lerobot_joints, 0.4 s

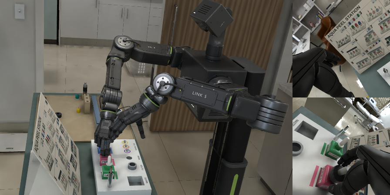R joints 99 10 -117 94 85 -29 19, 474 113 97, 0 -2 -100, 34 94 -2, 45, tips 12 10 105, 20 68 105, 5 68 105, -9 35 54, -18 33 49. L joints -4 104 17 123 85 -63 42, 453 345 289, 0 0 -100, -100 0 0, 81, tips 13 10 103, 18 -89 104, 3 -90 105, -11 -90 102, -24 -88 86. Torso joints 783. Base. Camera 678 1288 836, -25 -88 -39, -97 23 11
{"right_j1.pos": 99.1, "right_j2.pos": 9.7, "right_j3.pos": -116.9, "right_j4.pos": 93.6, "right_j5.pos": 85.2, "right_j6.pos": -29.3, "right_j7.pos": 19.1, "right_grip.pos": 55, "right_thumb_x.pos": 12.5, "right_thumb_y.pos": 10.5, "right_thumb_z.pos": 104.7, "right_index_x.pos": 19.8, "right_index_y.pos": 67.6, "right_index_z.pos": 105.5, "right_middle_x.pos": 5.4, "right_middle_y.pos": 67.7, "right_middle_z.pos": 105.2, "right_ring_x.pos": -8.6, "right_ring_y.pos": 35.2, "right_ring_z.pos": 53.7, "right_little_x.pos": -18.1, "right_little_y.pos": 32.8, "right_little_z.pos": 49.0, "left_j1.pos": -3.6, "left_j2.pos": 104.3, "left_j3.pos": 16.6, "left_j4.pos": 123.4, "left_j5.pos": 85.4, "left_j6.pos": -63.3, "left_j7.pos": 41.6, "left_grip.pos": 100, "left_thumb_x.pos": 12.6, "left_thumb_y.pos": 10.3, "left_thumb_z.pos": 103.3, "left_index_x.pos": 17.7, "left_index_y.pos": -89.0, "left_index_z.pos": 104.3, "left_middle_x.pos": 3.3, "left_middle_y.pos": -89.5, "left_middle_z.pos": 105.3, "left_ring_x.pos": -10.6, "left_ring_y.pos": -90.1, "left_ring_z.pos": 102.1, "left_little_x.pos": -23.7, "left_little_y.pos": -87.9, "left_little_z.pos": 85.7, "t1.pos": 783.3, "forward.pos": 0.0, "left.pos": 0.0, "turn_left.pos": 0.0}

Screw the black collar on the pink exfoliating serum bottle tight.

{"right_j1.pos": 82.0, "right_j2.pos": 6.5, "right_j3.pos": -94.6, "right_j4.pos": 70.2, "right_j5.pos": 116.5, "right_j6.pos": -61.2, "right_j7.pos": -62.0, "right_grip.pos": 55, "right_thumb_x.pos": 11.9, "right_thumb_y.pos": 10.5, "right_thumb_z.pos": 104.6, "right_index_x.pos": 19.8, "right_index_y.pos": 67.8, "right_index_z.pos": 105.5, "right_middle_x.pos": 5.5, "right_middle_y.pos": 67.8, "right_middle_z.pos": 105.2, "right_ring_x.pos": -8.6, "right_ring_y.pos": 34.2, "right_ring_z.pos": 54.9, "right_little_x.pos": -18.1, "right_little_y.pos": 32.8, "right_little_z.pos": 49.9, "left_j1.pos": -3.4, "left_j2.pos": 104.0, "left_j3.pos": 16.4, "left_j4.pos": 123.4, "left_j5.pos": 85.3, "left_j6.pos": -63.4, "left_j7.pos": 41.5, "left_grip.pos": 100, "left_thumb_x.pos": 12.6, "left_thumb_y.pos": 10.3, "left_thumb_z.pos": 103.3, "left_index_x.pos": 17.7, "left_index_y.pos": -89.0, "left_index_z.pos": 104.3, "left_middle_x.pos": 3.3, "left_middle_y.pos": -89.5, "left_middle_z.pos": 105.3, "left_ring_x.pos": -10.6, "left_ring_y.pos": -90.1, "left_ring_z.pos": 102.1, "left_little_x.pos": -23.7, "left_little_y.pos": -87.9, "left_little_z.pos": 85.7, "t1.pos": 783.7, "forward.pos": 0.0, "left.pos": -0.1, "turn_left.pos": 0.0}
